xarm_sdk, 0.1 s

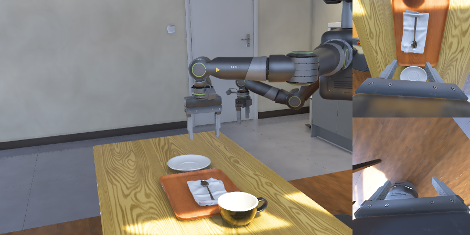R 596 -200 734, 0 0 -100, 0 -100 0, 110. L 379 687 922, -1 0 -100, 77 63 0, 74. Camera -158 1711 1271, 51 -82 -24, -86 -52 -6
right.set_servo_cartesian([596.4, -200.5, 734.2, 179.9, 0.2, -0.1])
right.set_gripper_position(850)
left.set_servo_cartesian([378.7, 687.0, 922.2, -179.8, -0.3, 129.2])
left.set_gripper_position(576)

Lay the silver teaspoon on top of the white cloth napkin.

finish()
